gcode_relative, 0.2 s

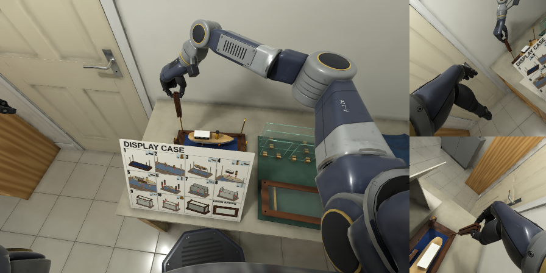R 597 24 1081, 1 -2 -100, 21 98 -2, 6, tips 15 31 124, 16 59 125, 7 45 63, -10 42 56, -22 41 51. L 382 407 1231, 18 -11 -98, -85 49 -21, 96, tips 15 12 123, 21 -106 124, 4 -106 125, -13 -107 122, -28 -104 102. Base. Head -9 56. Camera 104 -9 1539, 54 -8 -84, -15 -99 0

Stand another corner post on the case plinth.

T1 G91 G1 X0.6 Y2.7 Z-2.6 A0.0 B0.0 C0.0 S0.0
